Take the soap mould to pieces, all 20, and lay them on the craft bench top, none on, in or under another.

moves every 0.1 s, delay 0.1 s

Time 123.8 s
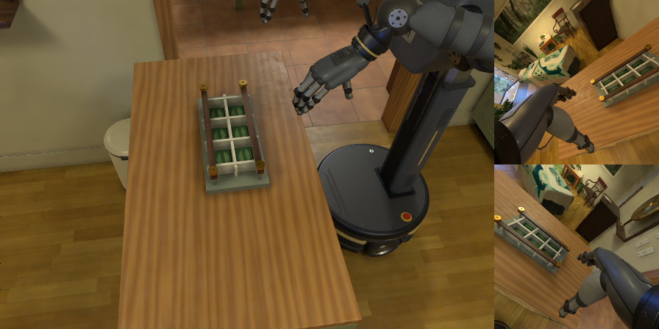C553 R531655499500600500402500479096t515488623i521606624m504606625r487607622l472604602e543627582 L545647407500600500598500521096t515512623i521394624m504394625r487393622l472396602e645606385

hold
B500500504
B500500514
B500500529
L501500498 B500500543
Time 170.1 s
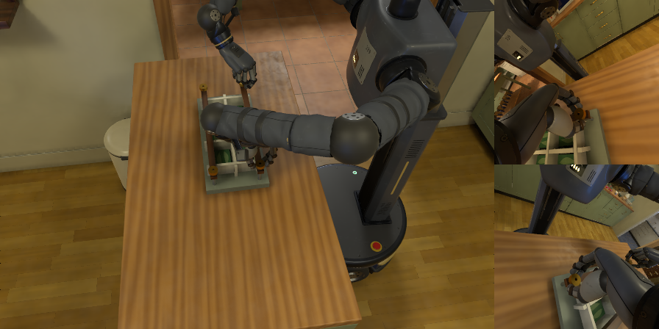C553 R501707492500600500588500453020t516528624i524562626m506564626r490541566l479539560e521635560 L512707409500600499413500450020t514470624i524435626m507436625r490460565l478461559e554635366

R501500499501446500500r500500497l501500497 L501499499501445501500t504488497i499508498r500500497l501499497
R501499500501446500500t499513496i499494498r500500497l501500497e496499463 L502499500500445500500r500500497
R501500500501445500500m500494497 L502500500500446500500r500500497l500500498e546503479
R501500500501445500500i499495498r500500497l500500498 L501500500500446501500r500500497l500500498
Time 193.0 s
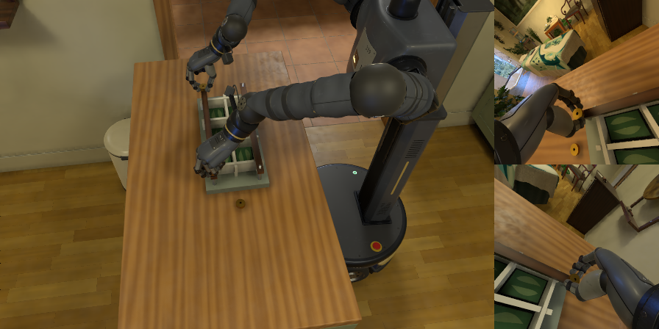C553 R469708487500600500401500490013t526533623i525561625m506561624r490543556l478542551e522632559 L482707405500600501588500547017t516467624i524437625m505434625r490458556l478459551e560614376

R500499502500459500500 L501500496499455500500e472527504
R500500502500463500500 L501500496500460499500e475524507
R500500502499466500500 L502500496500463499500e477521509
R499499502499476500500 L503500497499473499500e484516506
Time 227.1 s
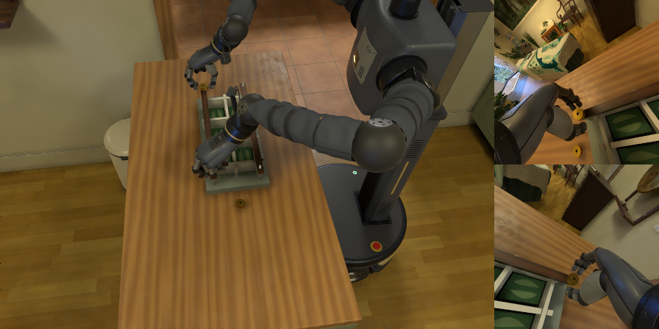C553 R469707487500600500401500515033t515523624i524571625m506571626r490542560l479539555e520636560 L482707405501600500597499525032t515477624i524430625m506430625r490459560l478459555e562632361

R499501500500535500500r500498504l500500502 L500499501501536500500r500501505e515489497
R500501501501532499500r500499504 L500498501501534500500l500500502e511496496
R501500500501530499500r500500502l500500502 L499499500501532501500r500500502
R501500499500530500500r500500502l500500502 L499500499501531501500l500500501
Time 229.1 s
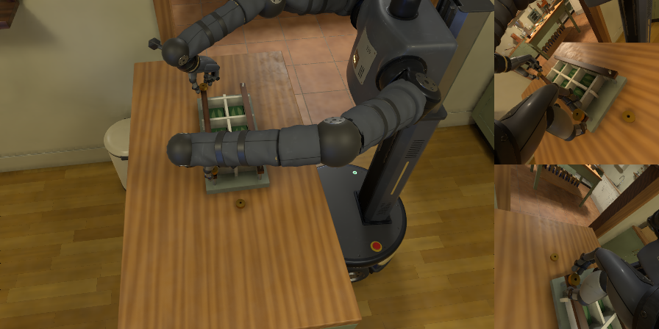C553 R469707487500600501557500582033t515523624i524571626m506571626r490540566l479539560e519649509 L482707404500600500471500404032t515477624i524430625m506430625r490459566l479461559e546641370

R500500500500497500500t500505500i500495500m500494500 L500501500500497500500t500495500i499505500m501504500
R500500501500495500500i500495500 L501500500500495500500t500495500
R501500501500492500500t500504500i500494500m500494500 L501499500500492500500t500495500i500504500m500504501
R501500501500486500500t500504500i500494500m500494500e498491512 L500499500500487500500t500495500i500504500m500504500
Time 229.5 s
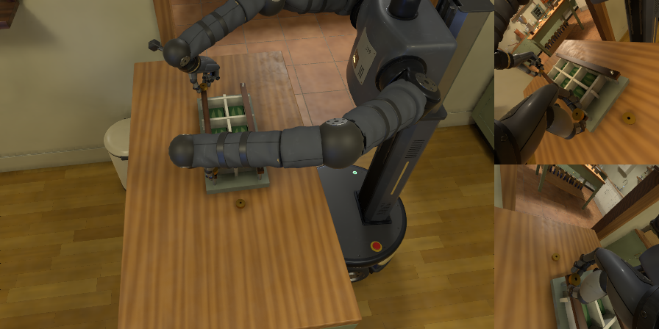C553 R469707487500600501552500585024t515527624i524566626m506566626r490540566l479539560e519648510 L482707404500600500477500403024t515473624i523434625m507433625r490459566l479461559e547640369

R501500500500479499500t500499500i500494500m500494500e496494518 L500499500500479500500t500496500i500504500m500505500
R500500500500466499500i500494500m500500499e494493528 L500500500500464500500t500500499i501500500m500501500
R500500499499454500500t499505499i500498499m500498499e493491538 L499500500500452500500t501495498i500501499m500503498
R500499499499449501500t500511498i499498499m500496498r500500498l500500498 L500499500500447500500t502490497i499504499m499504498r500500497l500500497
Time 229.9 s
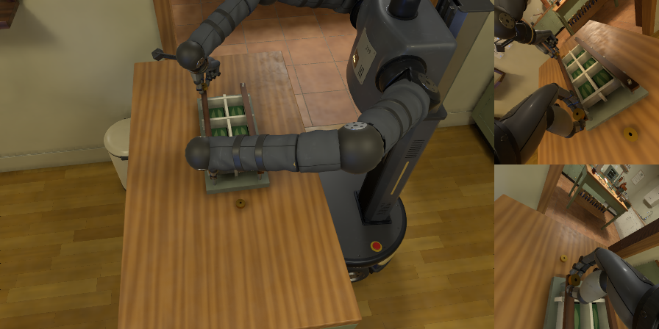C553 R469707487501600501512499599021t516526625i524561626m506563626r490540566l479539560e517644518 L482707404501600500521500402021t515471624i524435626m507434626r490459566l479461559e554638364

R500499500500449501500t500515496i499495497m500493497r500500497l500500497 L500499501500446500500t502487497i498507498m499506498l501500497e526459504
R500499501500450500500r500500497l501500497e500488538 L500499502500448501500
R500499501500453500500i499492498m500492497r500500497l501500497 L500499501500451501500r500500497l501499498
R500499501500466500500r500500497 L500499500499463500500l500500498e495454546
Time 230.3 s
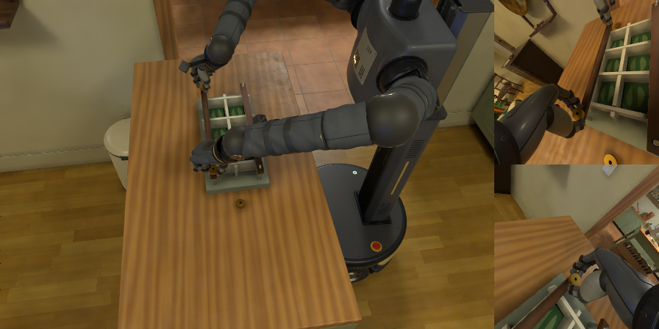C553 R469707487500600500439500579018t516529624i524562625m506562625r490540563l479539557e517638535 L482707405501600500585500447019t515469624i523436625m506435625r491460563l479461557e564621366

R500499501500481500500r500500497l500500498 L500499499499479500500r500500497l500500498e497480523
R500499500500488500500i499494498m500494498r500500497l500500498 L500500499500487500500r499500497l500500498e500494506
R501499500500490500500 L501500499500488500500e500499501
R501499500500490500500t499511497i499496498m500496498r500501497l500501498 L500499500500488500500i499508498r500499497l500499498e500500500
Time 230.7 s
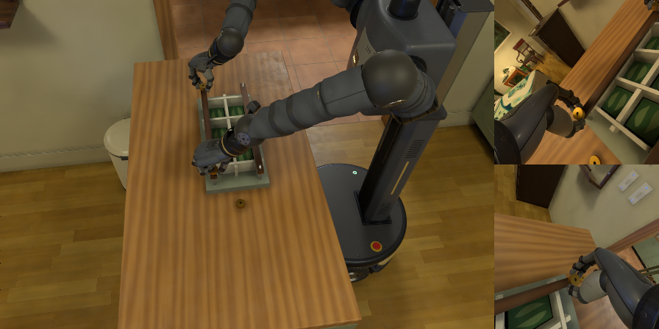C553 R469707487500600500417500556018t516528624i524561626m506562626r490540560l479539554e518636545 L482707405501600500597500477018t516469624i524435625m506435625r490460559l479460554e563609378

R500499501500490500500t500510498m500495498l500501498 L500499500500489500500e499499501
R500499501500490500500 L500500499500489500500e499499502
R500499500500490500500t500511497i499494498r499501499l500501499 L500500499500488500500r499499499l500499499e499500502
R501499500500490500500t499513497m500494498 L500499500499488500500e499501500
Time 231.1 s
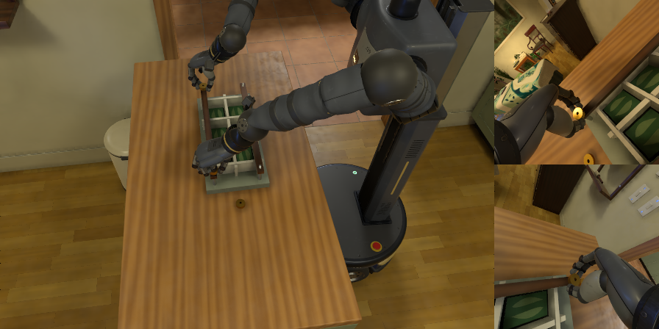C553 R469707487500600500409500542018t517528624i524561625m506562626r491541557l479540552e518635549 L482707405501600501600500494018t516469624i524435625m506436625r490459557l479459552e563608378

R501500501500486500500t499512497m500495498r500501499l500501499 L500500500499485500500e498505496
R500500501500472500500t499511498r500501499l500501499 L500500500500471500500t500489497r500499499e493513491
R500500501500459499500t499513497m500494498 L500500500500457500500e485519492
R500500501499454499500t499514496i498493498m500493497r500502499 L499500500500451500500e477523498
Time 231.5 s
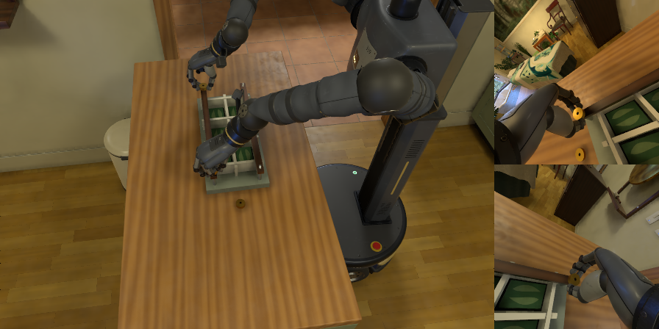C553 R469707487500600501400500509018t516528625i524561625m506562626r490542556l478542551e520635556 L482707405501600500595499530018t516469624i524436625m506436625r490458556l478458551e562611376

R500500501499453500500 L499499499500450500500e472525503
R500499501499456500500 L500499499499454500500e471526505
R499499500500460500500 L500500499499459500500e473526507
R499500500500464500500 L501500498500463499500e477521510
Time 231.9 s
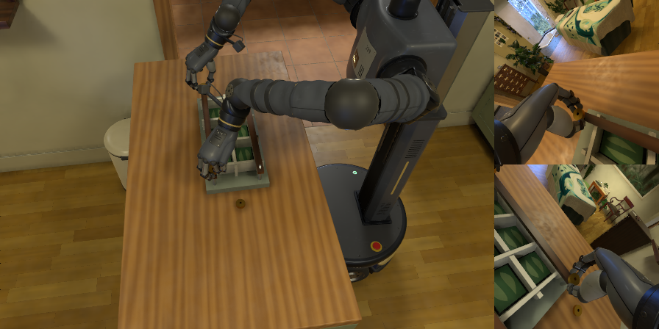C553 R469707487501600501417501444018t517529624i524562626m506562626r490543556l478542551e523640571 L482707405500600500552500585019t515470624i524437625m506436625r490457556l478458551e551622377

R499499500499477500500 L501500498500476499500
R499499501499491500500 L501500499499491499500e494505503
hold
hold
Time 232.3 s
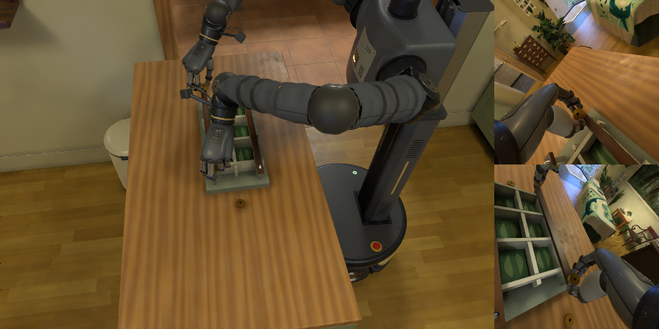C553 R469707487500600500436500423018t517529624i524562626m506561625r490543556l478542551e523645574 L482707405500600500525500597018t515470624i524437625m506437625r490457556l478458551e544628380

R500499500499503500500t499512497i499494498m500495498 L501500498500502500500t501489497i499505498m501502499
R500500500500507500500t499505499i500497499m500498499 L501500498500506500500t500495499i500502500m500501500
R500500500500516500500t500499500i500501500m500501500 L500500498500517499500t500501500i500499500m500499500
R500500500500527500500t500498500i500502500m500502500 L500500498500528499500t500502500i500498500m499498500
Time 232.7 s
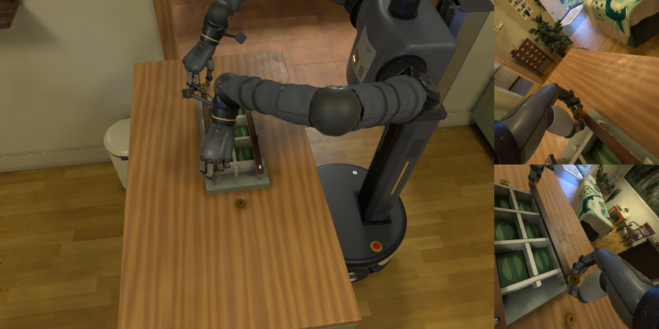C553 R469707487500600500430500428019t516528625i524562625m507562626r490543556l478542551e523644574 L482707405500600500532500595020t516471625i524436625m506437625r490457556l478458551e544628379

R500500500500537500500t501497500i499503500m500503500e496490485 L501501499501537500500t499502500i500497500m500496500
R500500499501543500500t501496500i500504500m500504500 L501501499501544500500t499503500i500495500m500495500
R500500499500546500500t500495500i500507500m500507500r500498504l500499503 L501500499500550500500t499505499i500495500m500495500r500500503l500501501
R500500499500549500500t499498500 L501500500500553500500t500504499r500501504l501503503
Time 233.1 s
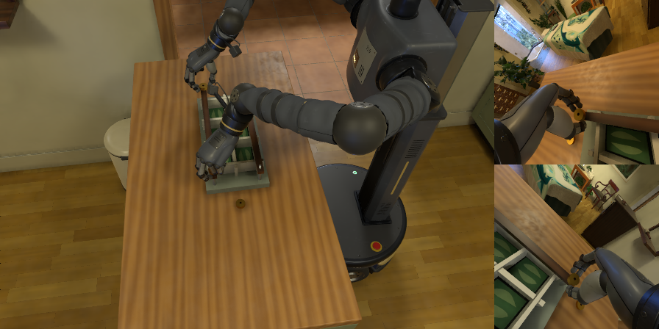C553 R469707487500600500402500478027t517524625i524566626m507566626r490543556l478542551e522639568 L482707404501600500579500561028t515475625i524432625m506432625r490457556l478458551e554629368

R501500500500546500500i500503500r500498507l501498506 L501500501500549500500t500502500i500498500m501498500r500502507l501502505e531510476
R501500500501539500500t499500500r500500504l500499503 L501501501501542500500l500501503e522499488
R500501501501535499500t499500500r500500504 L501500502501537500500r500500504l500500502e515489497
R501501501500533499500l500500502 L500499501501535501500t500499500r500500502l500500502
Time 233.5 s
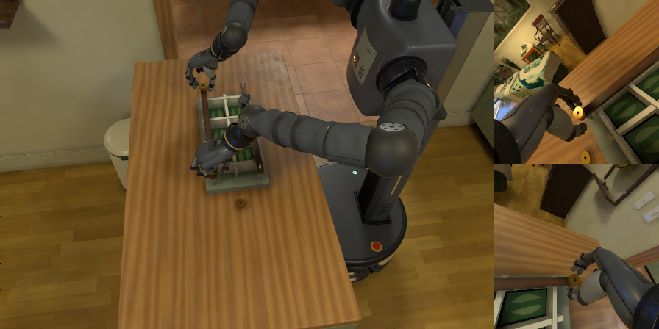C553 R469707487499600500409499542033t516522625i524571626m507571626r490541562l478540556e518637552 L482708404502600500600498497033t515478625i524430625m506429625r490460563l478461556e566632359

R501500500500530500500r500500502 L499498500501532501500r500500502
R501500498501529500500r500500502 L499499499501531501500r500500502l501500502
R501500498501530499500l501500502 L500500499500532501500r500500502
R500500500500532499500r500499501 L500500499500534500500l500500502
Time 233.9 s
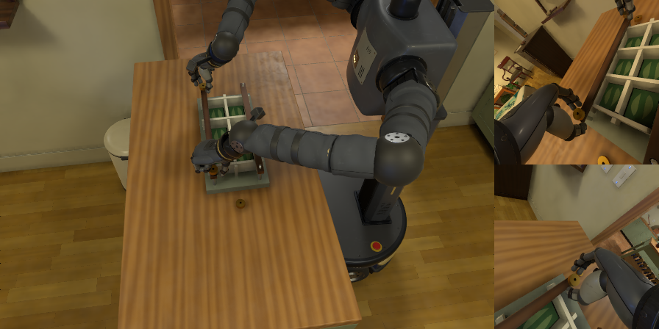C553 R469707487500600500439500579034t515522625i524571626m507571626r490541565l478540558e516639540 L482707404501600500586499449033t515477624i524430625m507429625r490459565l479461558e569636356

R500501501500534500500 L500500500500536500500l500500501
R500501501500536500500 L500500501500539500500
R500500500500542500500l500499500e498523473 L500500501500545500500e473509513
R500501500500545500500e501519469 L499500501501547500500e466497522
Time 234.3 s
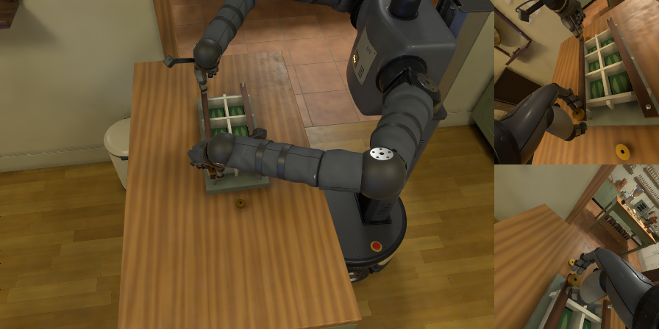C553 R469707487500600500489500599034t515522625i524571626m507571626r490540566l479540559e515644529 L482707404501600499545499411033t515477624i524430625m507429625r490459566l479461559e564645355

R500502501500538499500e505506469 L499500501501540500500e468491525
R500500501500530500500e507499472 L499500501500533500500e473490524
R501499501501527500500e508499473 L500499500500529501500e475491525
R500499500500522500500e508501475 L500499500500524500500e480492522
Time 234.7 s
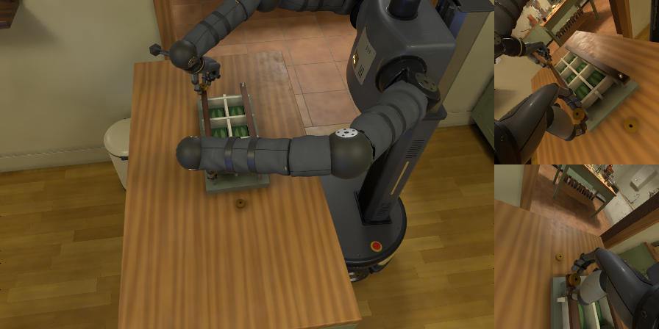C553 R469708487500600500544500590033t515522625i524571626m507571626r490540566l479539559e517648516 L481707404500600501488501401033t515477624i524430625m507429625r490459566l479461559e551643365

R499499499499511501500 L500500500499512500500
L500501500499503500500
R501500501500500500500
hold
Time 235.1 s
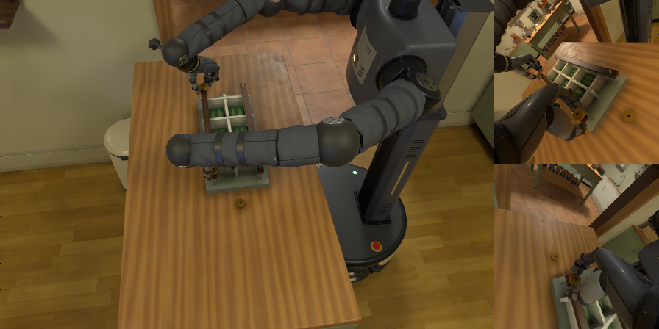C553 R469707487500600500557500582033t515522625i524571626m507571626r490540566l479539559e519648510 L481707404500600500472500404033t515477624i524430625m507429625r490459566l479461559e546641371

R500500500t500506500i500494500m500494500 Lt500495500i500505500m500505500
R499500500500498500500 L500500501500499500500
R500500501500496500500t500506500i500494500m500494500 L500499501500497500500t500495500i500505500m500505500
R501499501500495500500t500505500i500494500m500494500 L501499500500494500500t500495500i500505500m500505500
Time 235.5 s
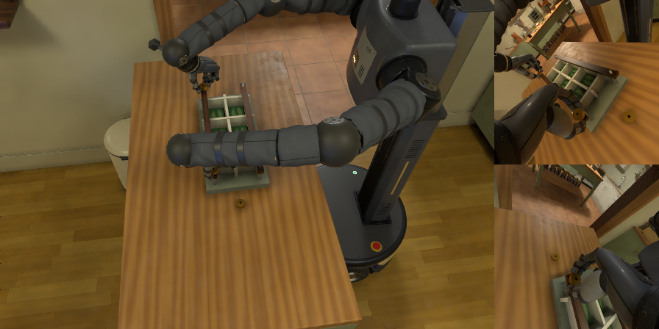C553 R469707487500600500556500583023t515527625i524566626m507566626r490540566l479539559e519648510 L481707405500600500473500404024t515473624i524434625m507434625r490459566l479461559e546641370

R500499501500491500500t500500499i500494500m500494500e498496506 L501499500500490500500t500495500i500505500m500505500
R500500500500484499500t500500499i499494499m500499499e498496512 L500500500500484500500t500501500i500505500m499500500
R500500500500475499500i499495500e497492520 L500500499500475500500t501495499i499501500m500502499r500500499
R500500500500462500500t500508499i499497499m500496498e494490532 L500500499500460500500t502490497i499503499m500504498r500500497l500500498
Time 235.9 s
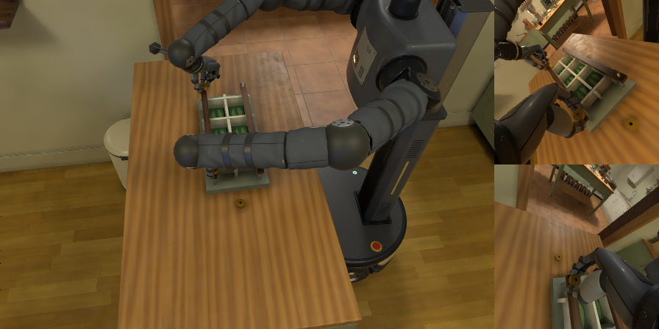C553 R469707488501600500538500592021t516526624i524560626m507563626r490540566l479539559e518646513 L481707405500600500493500400021t514472625i525437626m506435626r490459566l479461559e549640368

R500499499500452501500t500514497i499496498m500493498r500500497l500501498e494490540 L500500499500450500500t502486496i498505498m500507497l501500497
R501499499500448501500t500517496i499494497m499492498l501500497 L500499500500446500500i499507497r500500497e532469493
R501499500500450500500r500500497l501501497 L500499501499448501500r500500497l501499497
R501499501500456499500t498514496r500500497l501501497e501490536 L500499501499454501500r500500497
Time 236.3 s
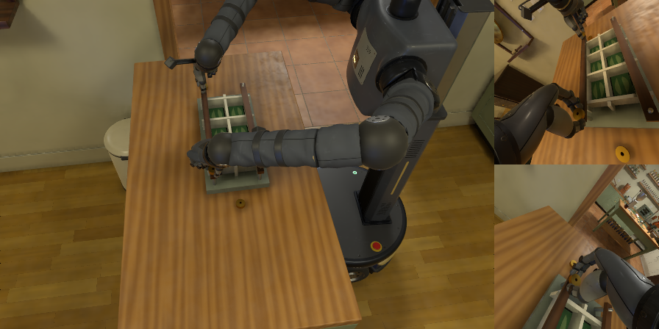C553 R469707487499600500467499594017t517529624i524560625m506562626r491540563l479539557e516641528 L482707404501600500563499422019t515470624i524436625m506436625r490459563l479461556e562631362

R502500501500461499500 L500499501500459500500r500500497l500500498
R502500501500469500500r500500497l500500498 L501499499500467500500r500500497l500500498e494457543
R501500501500480500500t496513496r499500497l500500498 L501499499500478501500e497479523
R501500501500487500500 L501499499500486500500t501492498i498504499m500504499r500499497l500499498e500494507
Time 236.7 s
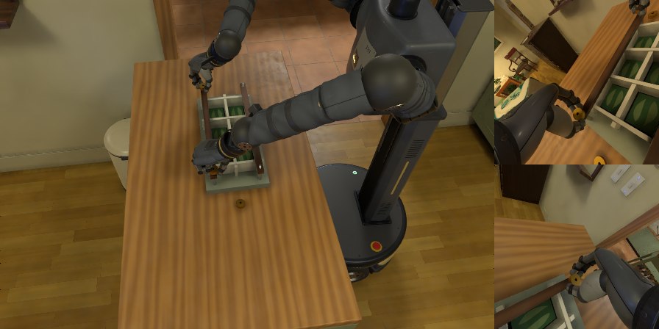C553 R469707487500600500423500564017t518529624i524560625m506562626r491540560l479540554e517637542 L482707405501600500595499468019t515470624i525436625m506436625r490460559l479460553e563610377

R501500501500489500500r500501498l500501498 L501499499500488500500e501499501
R501500502500489500500 L501499500500488500500i498506499e501500499
R501500503500489499500 L501499500500487500500t500491497i499507498m500505498r500499499l500499499e500500500
R501500502500489499500r499501499l500501499 L501500499500487500500t500490497i499508498m500506498e499499502
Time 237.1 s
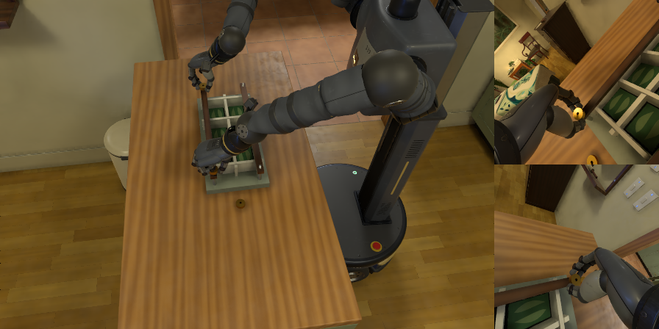C553 R469707487499600500413499549017t516529624i524560625m506563626r490541558l479541552e518636547 L482707405500600501599500486019t516470624i524435626m507436625r490459557l478459552e564608378

R501500502500490500500 L501500500499488500500t500491498i499507498r499499499l500499499e498500502
R501500503500490500500 L501499500499488500500t500490497r499499499e498502499
R501500503500481499500t496513496r500501499 L501500499500479500500t500489497i499507498m499506498e497508494
R501500502500466499500 L501500499500464500500t500493498i499505498m499504498e490516491
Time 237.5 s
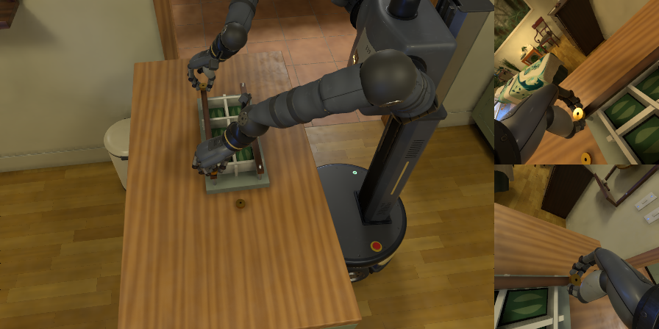C553 R469707486500600500405500531017t516529624i524560625m506563626r490542557l478542551e519636551 L482707405500600500600500506019t516470624i524436625m507436625r490457556l478458551e563609378

R500500502500457500500 L500499500500453500500t500491497i499506498m500504498e481521494
R500500503500454500500 L500500500500450500500t499489497i498507498m500505498e474524500
R500500503500454499500 L500500500500452500500t500488497e471526504
R499500503500458499500 L500500500499456499500e471526506
